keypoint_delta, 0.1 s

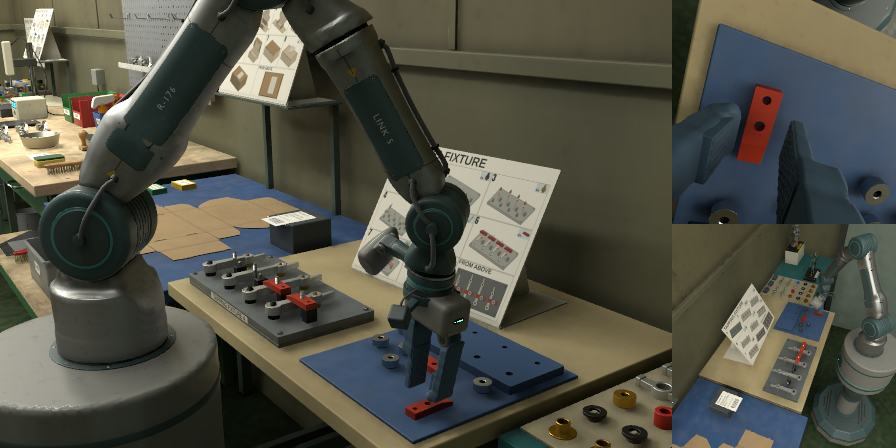R 103 516 981, -8 99 12, -57 -15 80, 33. Base. Camera 560, -1 28 96, 100 3 0

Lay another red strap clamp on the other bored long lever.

R500500500500500500500500500 B500500500
